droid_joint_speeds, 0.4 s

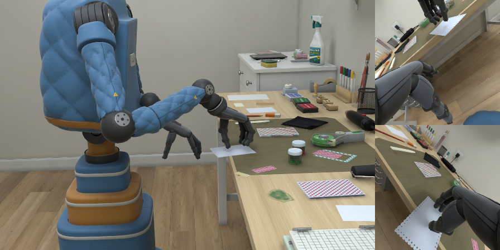R joints 17 35 -30 117 24 -65 19, 477 -186 781, 8 3 -100, 92 38 8, 35, tips 17 20 124, 26 72 125, 6 72 125, -15 72 121. L joints 11 6 -71 106 -28 -90 69, 296 -45 694, 0 0 -100, -100 0 0, 96, tips 17 13 122, 29 -106 123, 6 -107 125, -18 -107 121. Torso joints 334. Camera 328 -1592 1222, 0 97 -26, 100 -1 -4

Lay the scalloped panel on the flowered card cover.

[-0.89, 0.24, 0.33, 0.37, -0.55, 1.01, 0.25, 0.58, 0.000, -0.004, 0.000, 0.000, 0.008, 0.000, 0.000, 0.008, 0.000, 0.000, 0.008, 0.000, 0.00, 0.00, 0.00, -0.01, 0.00, 0.01, 0.00, 0.00, 0.000, 0.000, 0.000, 0.000, 0.000, 0.000, 0.000, 0.000, 0.000, 0.000, 0.000, 0.000, 0.001]
